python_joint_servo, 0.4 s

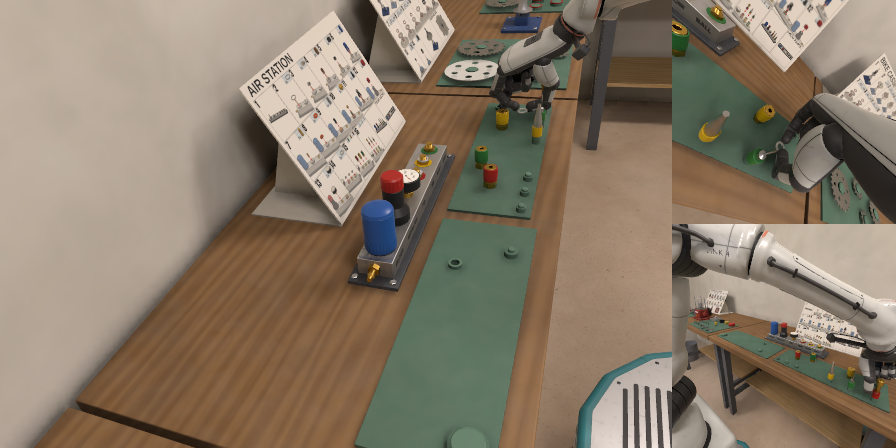R joints 50 11 101 21 45 -81, 516 -419 13, -1 -17 -98, 100 -8 0, 4, tips 24 47 155, 26 82 157, 9 64 89, -14 61 80, -31 59 73. Torso joints 249. Base. Camera 396 801 598, 38 -72 -58, -92 -37 -13
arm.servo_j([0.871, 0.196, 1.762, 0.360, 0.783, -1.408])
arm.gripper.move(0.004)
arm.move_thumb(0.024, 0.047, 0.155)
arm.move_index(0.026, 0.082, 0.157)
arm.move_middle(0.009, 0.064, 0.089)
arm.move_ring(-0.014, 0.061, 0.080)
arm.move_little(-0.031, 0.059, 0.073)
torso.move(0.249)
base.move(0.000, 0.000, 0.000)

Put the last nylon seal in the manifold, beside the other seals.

arm.servo_j([0.871, 0.189, 1.749, 0.339, 0.806, -1.397])
arm.gripper.move(0.000)
arm.move_thumb(0.025, 0.053, 0.153)
arm.move_index(0.027, 0.076, 0.155)
arm.move_little(-0.030, 0.059, 0.073)
